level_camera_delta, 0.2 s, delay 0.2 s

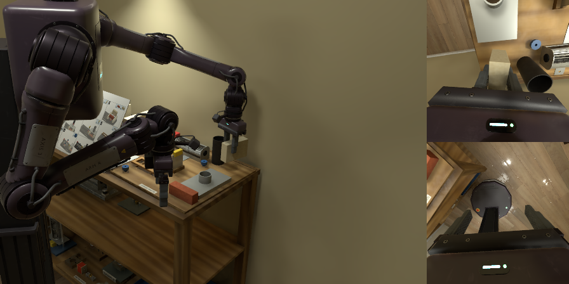R -110 589 959, 0 100 0, 21 0 -98, 110. L 104 658 1409, 0 100 1, -63 0 77, 32. Base. Camera 776, 2 41 91, 100 -6 0

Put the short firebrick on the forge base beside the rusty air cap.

R500500500500500500500 L462423537500480500468
